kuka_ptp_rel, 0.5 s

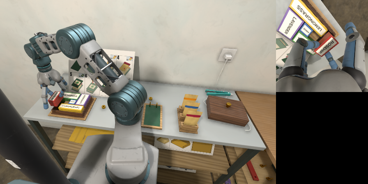R joints -12 -59 41 76 0 63 -21, 369 481 105, 0 0 -100, -5 100 0, 31, tips 0 -24 157, 97 0 156, 0 26 157, -98 0 156. Torso joints 576. Base. Camera -159 -60 662, 75 12 -65, 18 -98 3

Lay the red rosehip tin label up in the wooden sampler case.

PTP_REL {A1 0.99, A2 1.10, A3 0.81, A4 0.47, A5 -4.86, A6 -1.56, A7 2.51}
GRIP(16.8)
